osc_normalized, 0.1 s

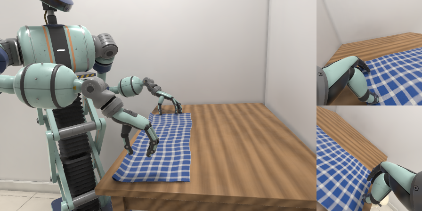R 631 68 835, 0 -1 -100, 58 81 -1, 39, tips 15 20 124, 21 74 126, 4 74 125, -12 74 121. L 199 486 768, 37 -24 -90, -65 -76 -6, 83, tips 15 -4 124, 21 -89 126, 4 -116 124, -12 -107 121. Camera 1162 -198 1117, -81 53 -25, 56 83 -8

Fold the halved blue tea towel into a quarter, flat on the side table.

[0.000, 0.000, 0.000, 0.000, 0.000, 0.000, 0.17, 0.000, 0.000, 0.000, 0.000, 0.000, 0.000, 0.000, 0.000, 0.000, 0.000, 0.000, 0.000, 0.000, 0.000, 0.000, 0.000, 0.000, 0.000, -0.85, -0.007, 0.031, 0.000, 0.000, 0.000, 0.000, 0.000, 0.000, 0.000, 0.000, 0.000, 0.000]
